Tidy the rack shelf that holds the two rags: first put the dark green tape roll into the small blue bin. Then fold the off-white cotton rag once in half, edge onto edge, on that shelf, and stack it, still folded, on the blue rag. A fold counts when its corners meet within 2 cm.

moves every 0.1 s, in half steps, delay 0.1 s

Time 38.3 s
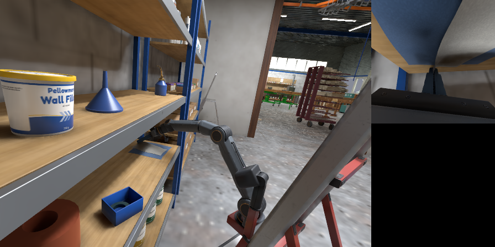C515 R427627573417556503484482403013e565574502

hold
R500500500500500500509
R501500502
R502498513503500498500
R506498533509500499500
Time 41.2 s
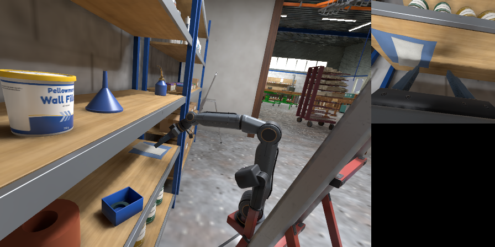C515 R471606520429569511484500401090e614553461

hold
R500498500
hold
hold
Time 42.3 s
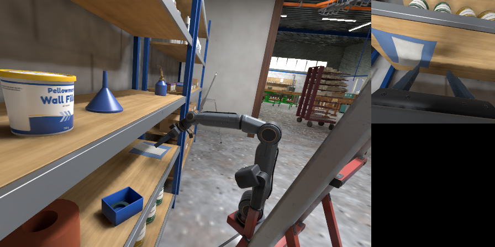C515 R471605520429569511484500401090e614553461

done
